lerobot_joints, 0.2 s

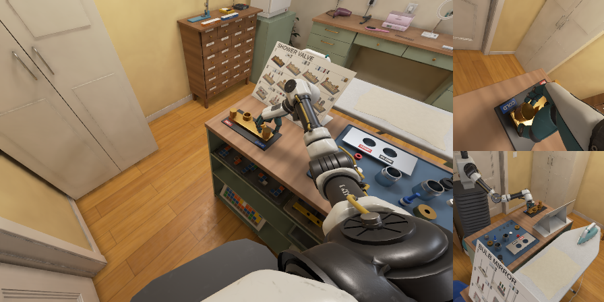R joints 35 39 68 65 -87 -59, 521 -450 69, 0 -1 -100, 66 75 -1, 45, tips 15 17 124, 24 77 126, 7 77 125, -10 40 66, -21 39 59. Torso joints 405. Base. Head -25 50. Camera 66 -39 643, 57 -27 -77, -42 -91 0
{"j1.pos": 34.5, "j2.pos": 39.0, "j3.pos": 67.6, "j4.pos": 64.7, "j5.pos": -87.3, "j6.pos": -59.3, "grip.pos": 47, "thumb_x.pos": 14.7, "thumb_y.pos": 16.7, "thumb_z.pos": 124.1, "index_x.pos": 24.1, "index_y.pos": 77.0, "index_z.pos": 125.7, "middle_x.pos": 6.6, "middle_y.pos": 76.8, "middle_z.pos": 125.2, "ring_x.pos": -9.8, "ring_y.pos": 40.4, "ring_z.pos": 66.3, "little_x.pos": -21.0, "little_y.pos": 39.4, "little_z.pos": 59.4, "t1.pos": 405.0, "forward.pos": 0.0, "left.pos": 0.0, "turn_left.pos": 0.0, "pan.pos": -25.0, "tilt.pos": 50.0}

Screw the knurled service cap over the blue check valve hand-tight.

{"j1.pos": 44.9, "j2.pos": 35.9, "j3.pos": 53.2, "j4.pos": 62.1, "j5.pos": -97.0, "j6.pos": -79.3, "grip.pos": 47, "thumb_x.pos": 14.6, "thumb_y.pos": 16.9, "thumb_z.pos": 124.1, "index_x.pos": 24.1, "index_y.pos": 76.8, "index_z.pos": 125.7, "middle_x.pos": 6.6, "middle_y.pos": 76.7, "middle_z.pos": 125.2, "ring_x.pos": -9.8, "ring_y.pos": 40.4, "ring_z.pos": 65.7, "little_x.pos": -20.8, "little_y.pos": 39.4, "little_z.pos": 59.5, "t1.pos": 405.0, "forward.pos": 0.0, "left.pos": 0.0, "turn_left.pos": 0.0, "pan.pos": -24.9, "tilt.pos": 50.0}
